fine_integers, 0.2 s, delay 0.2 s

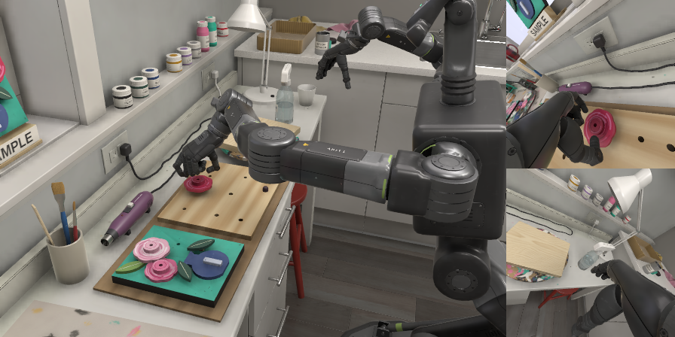R 390 -447 984, 0 1 -100, 88 -48 0, 96, tips 15 -12 123, 21 106 124, 4 106 125, -13 107 122, -28 104 102. L 651 4 829, -1 0 -100, -74 -67 1, 31, tips 16 -16 107, 16 -78 108, 7 -44 74, -10 -40 66, -22 -39 59. Base. Camera 129 1005 1500, 30 -81 -50, -94 -34 1
38979,-44719,98422,-26949,-16026,-25,9600,1497,-1195,12309,2111,10564,12424,396,10618,12530,-1254,10668,12163,-2815,10435,10223,65122,385,82888,28681,-12653,-54,3060,1593,-1554,10701,1606,-7837,10754,651,-4392,7416,-981,-4014,6602,-2151,-3913,5904,0,0,0

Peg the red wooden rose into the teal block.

38982,-44708,98419,-26948,-16026,-23,9600,1493,-1193,12310,2113,10562,12425,393,10616,12531,-1256,10666,12164,-2816,10434,10224,65128,423,80825,28680,-12650,-62,3057,1593,-1460,10736,1600,-7897,10752,652,-4348,7338,-983,-4017,6618,-2132,-3914,5907,-2,-8,-2
